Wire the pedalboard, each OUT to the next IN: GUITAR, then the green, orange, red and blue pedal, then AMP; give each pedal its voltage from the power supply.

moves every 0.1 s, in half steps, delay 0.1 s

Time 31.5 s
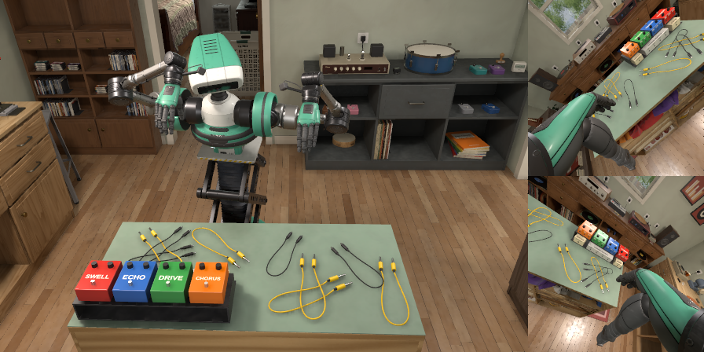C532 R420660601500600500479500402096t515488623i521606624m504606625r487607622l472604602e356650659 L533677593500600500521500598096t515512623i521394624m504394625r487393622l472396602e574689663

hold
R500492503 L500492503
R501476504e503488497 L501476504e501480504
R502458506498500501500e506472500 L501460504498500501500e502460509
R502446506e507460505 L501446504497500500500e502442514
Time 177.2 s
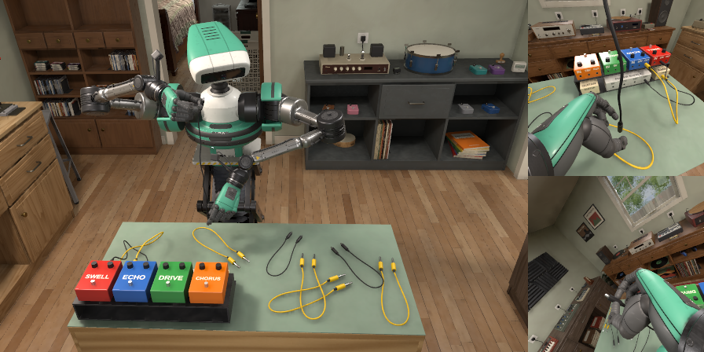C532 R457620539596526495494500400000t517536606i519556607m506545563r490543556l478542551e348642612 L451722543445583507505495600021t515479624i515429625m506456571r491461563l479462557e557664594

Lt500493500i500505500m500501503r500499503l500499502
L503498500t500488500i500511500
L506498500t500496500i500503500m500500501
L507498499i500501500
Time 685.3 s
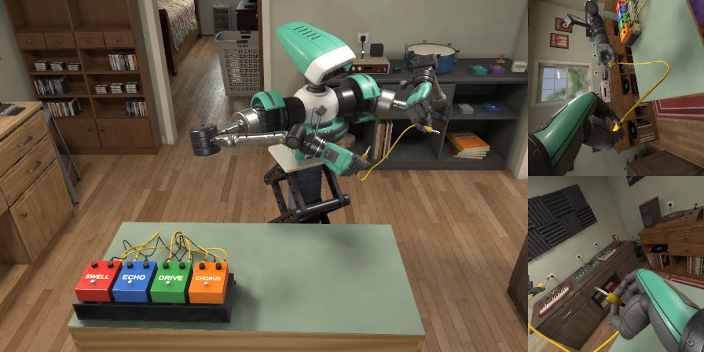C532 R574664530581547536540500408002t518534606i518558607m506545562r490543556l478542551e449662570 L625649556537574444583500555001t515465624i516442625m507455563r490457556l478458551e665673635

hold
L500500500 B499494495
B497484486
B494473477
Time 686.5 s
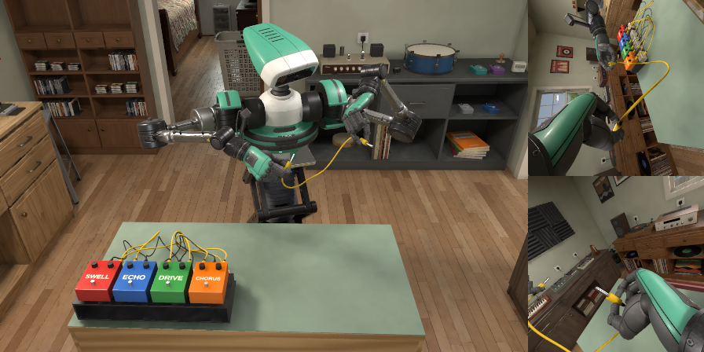C532 R514664523586547519521500402002t518534606i518558607m506545562r490543556l478542551e400662586 L569649537526574438593500538001t515465624i516442625m507455563r490457556l478458551e625673607

B498491492
B501490492
B504479483
B505465472
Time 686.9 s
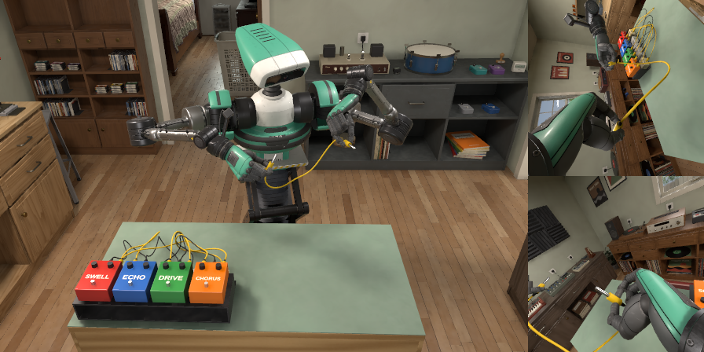C532 R504663523587547515517500401002t518534606i518558607m506545562r490543556l478542551e391662590 L560649535523574437594500534001t515465624i516442625m507455563r490457556l478458551e616673603

R476502494500500497500 B506454463
B506448458
B506446456
B506450458
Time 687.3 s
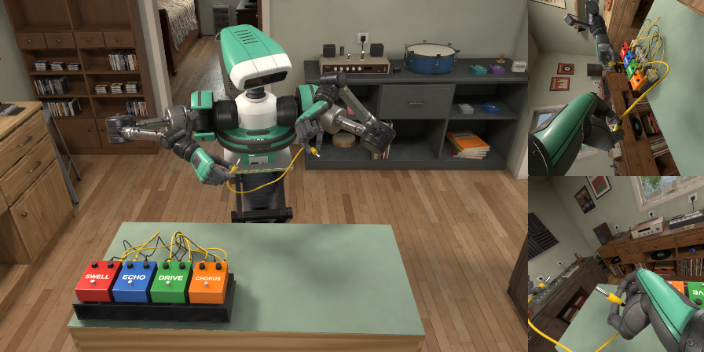C532 R472664518588547506507500400002t518534606i518558607m506545562r490543556l478542551e368662597 L528649524516575435597500524001t515465624i516442625m507455563r490457556l478458551e593673586

R510496505 B506458465
B504468474
B502481485
hold
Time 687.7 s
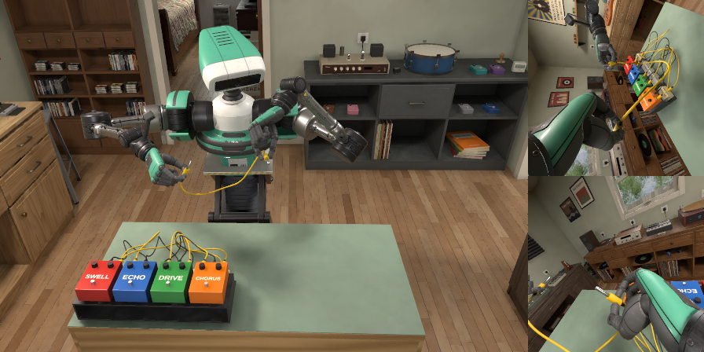C532 R438664517589546497496500400002t518534606i518558607m506545562r490543556l478542551e344662608 L495649517510575434599499514001t515465624i516442625m507455563r490457556l478458551e566673572

hold
hold
hold
hold
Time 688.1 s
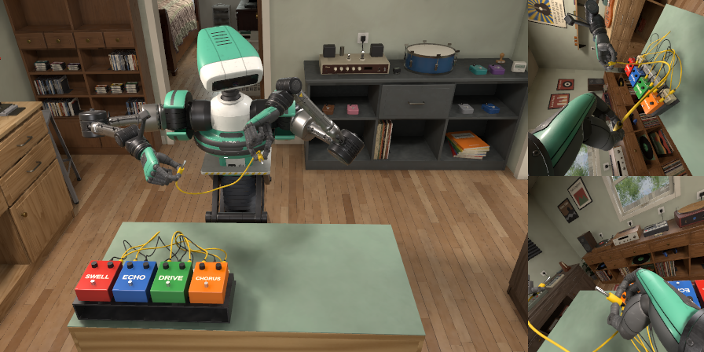C532 R439663518588547496496500400002t518534606i518558607m506545562r490543556l478542551e344662608 L496649518509574434599500513001t515465624i516442625m507455563r490457556l478458551e566673572

hold
hold
hold
hold
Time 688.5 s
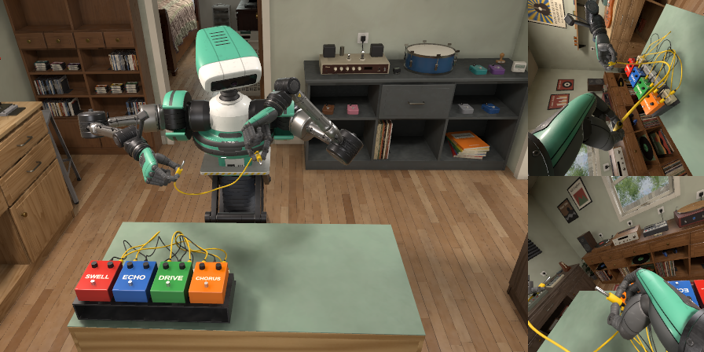C532 R438664518588547496496500400002t518534606i518558607m506545562r490543556l478542551e344662608 L495649517509574434599500513001t515465624i516442625m507455563r490457556l478458551e566673572

hold
hold
R484506500502508506500 L482514500501502502500
R470512499503516513500 L463530497t502487496
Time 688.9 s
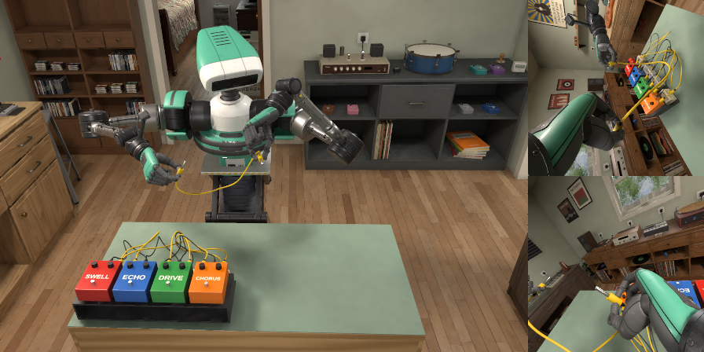C532 R438664517588547496496500400002t518534606i518558607m506545562r490543556l478542551e344662608 L495649517509574434599500513001t515465624i516442625m507455563r490457556l478458551e566673572

R458518497507522520500 L445546497501504504500
R449524496511528525500 L431554496500504506500
R438528495515534527500 L423564492501506507500
R431530493517538530500 L417570492501506507500
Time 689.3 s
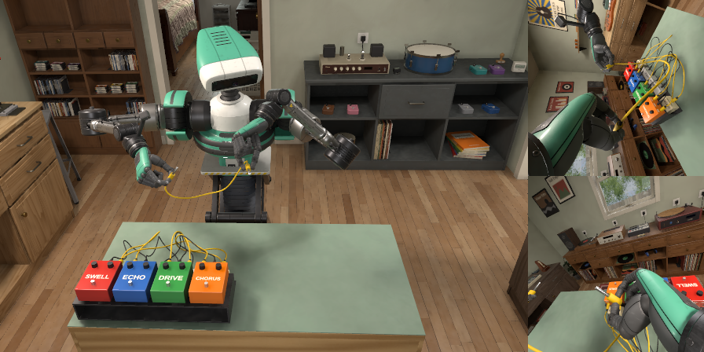C532 R428669516578561484477504403002t518534606i518558607m506545562r490543556l478542551e343660612 L482659516505575434599503511002t515465624i516442625m507455563r490457556l478458551e561679569

R430532491520540530500 L413574493501506507500
R433534492523540527500 L410572493501506507500
R431536490525540526500 L408574491502508509500
R428536490528540524500e512484477 L408574491502508509500
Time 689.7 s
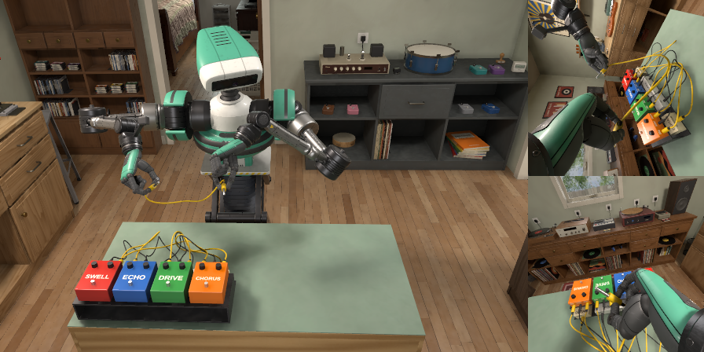C532 R412676514558578475449511415002t518534606i518558607m506545562r490543556l478542551e343659610 L463675514498576435599508506002t515465624i516442625m507455563r490457556l478458551e552688566

R428534490529538522500e514482473 L408576494501506507500
R428532490532538520500e515484469 L407574495501506507500
R428532490533538517500e520484462 L408574494502506509500
R429534487533540514500 L411574494502506509500
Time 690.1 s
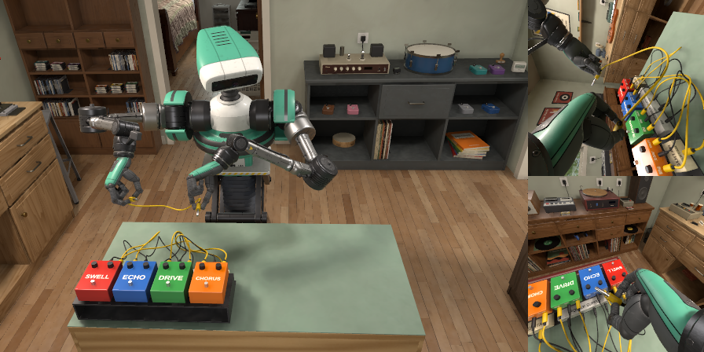C532 R396684512539590479425518436002t518534606i518558607m506545562r490543556l478542551e346656604 L443691513491577437599513502002t515465624i516442625m507455563r490457556l478458551e540696565

R429536487535540510500 L413574493501506507500
R429538487536538509500 L414576492501506507500
R433540483534534506500 L420580489501506507500
R442542478528530502500 L430582489501506507500
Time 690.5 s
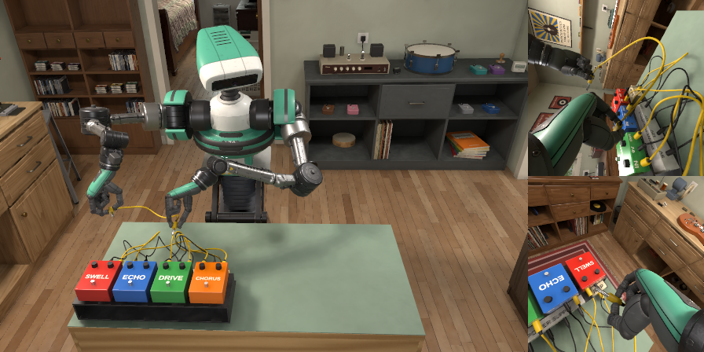C532 R380692509529596493409525466002t518534606i518558607m506545562r490543556l478542551e351654596 L424707511484578439598518498002t515465624i516442625m507455563r490457556l478458551e528702566

R464544476518520500500 L456576482
R485540476 L481566474
R499532480501502502500 L496544467
R502522487 L500524469
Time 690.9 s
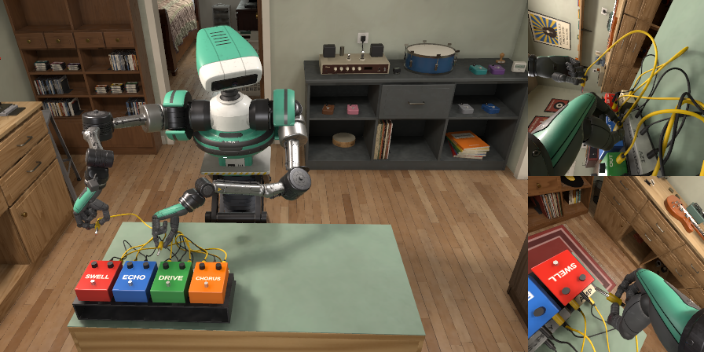C532 R373701504529596501406528480002t518534606i518558607m506545562r490543556l478542551e355656590 L416723507482578440598520496002t515465624i516442625m507455563r490457556l478458551e523706568

R500512494 L502508480
hold
hold
hold
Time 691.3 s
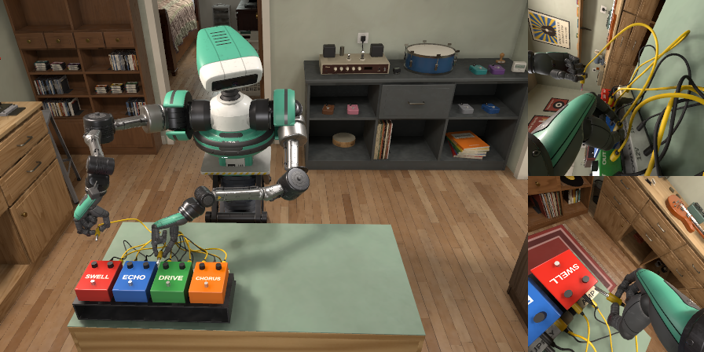C532 R373703503528596501406528480002t518534606i518558607m506545562r490543556l478542551e356657589 L416725503481577440598520496002t515465624i516442625m507455563r490457556l478458551e522706567

L493500498498504501500
L486502496498506501500
L489502496498506501500
hold
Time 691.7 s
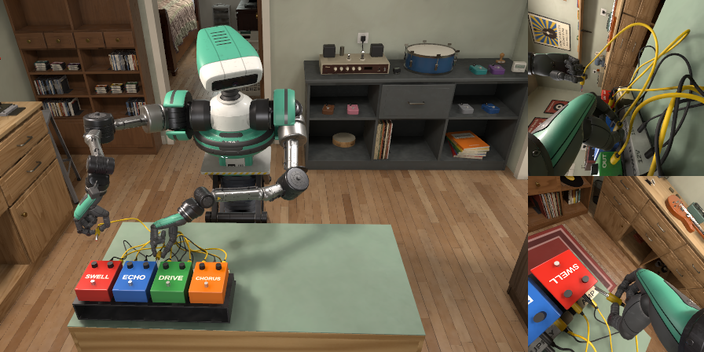C532 R373703503528596500406527480002t518534606i518558607m506545562r490543556l478542551e355657589 L414725503479577439598521493002t515465624i516442625m507455563r490457556l478458551e521705567

hold
hold
L502498496
L501498492
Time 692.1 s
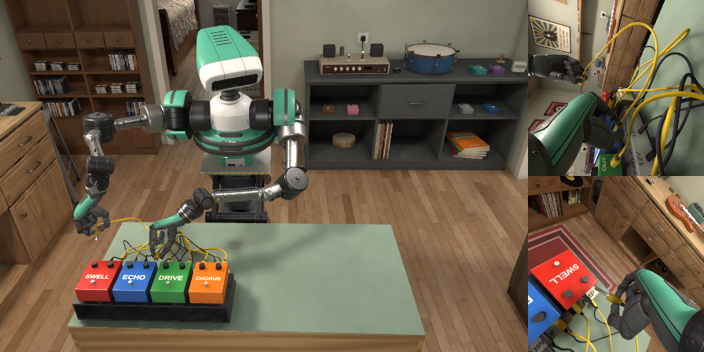C532 R373703503528596500406527480002t518534606i518558607m506545562r490543556l478542551e355657589 L414725503478577439597521492002t515465624i516442625m507455563r490457556l478458551e521705567

L499498490
L499500490
L499500490
L498500491
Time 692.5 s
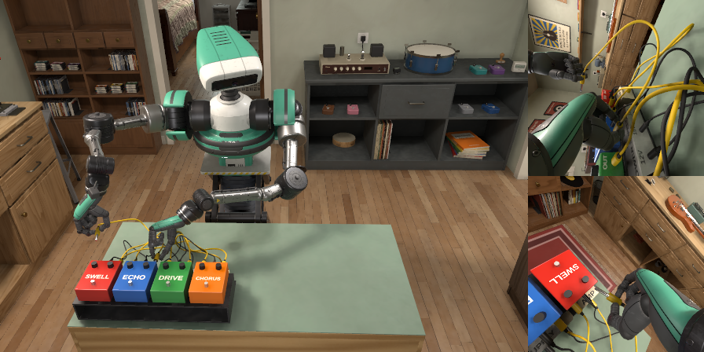C532 R373703503528596500406527480002t518534606i518558607m506545562r490543556l478542551e355657589 L414725500478577439597521492002t515465624i516442625m507455563r490457556l478458551e520704566

L499498496
hold
hold
L500500500
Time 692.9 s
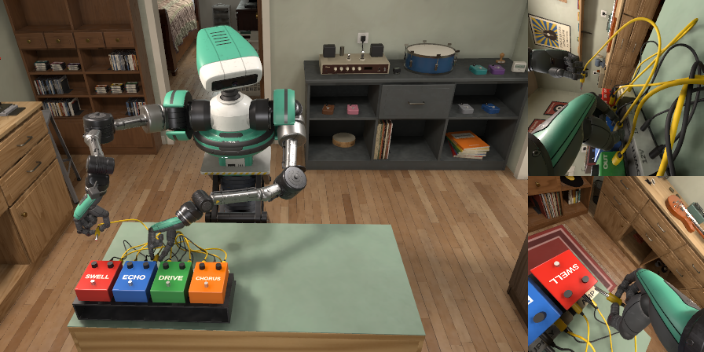C532 R373703503528596500406527480002t518534606i518558607m506545562r490543556l478542551e355657589 L414725499478577439597521492002t515465624i516442625m507455563r490457556l478458551e519704566

hold
hold
hold
L500498494t501481493i504520492
L498498488497500500500t501479492i504521491
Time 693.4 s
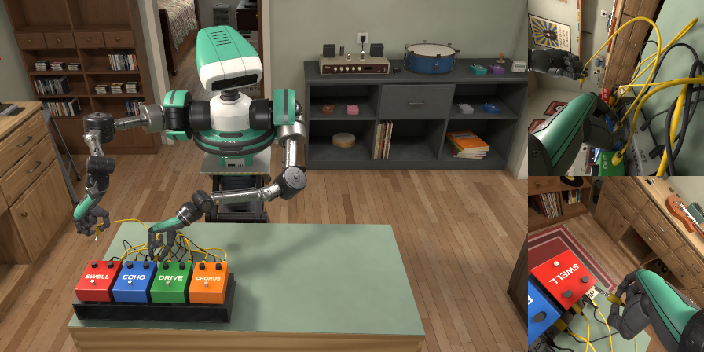C532 R373703503528596500406527480002t518534606i518558607m506545562r490543556l478542551e355657589 L414725499478577439597521492002t515465624i516442625m507455563r490457556l478458551e519704566

L499498483t502478491i503522490
L497498481
L499498477
L499498474t501479492
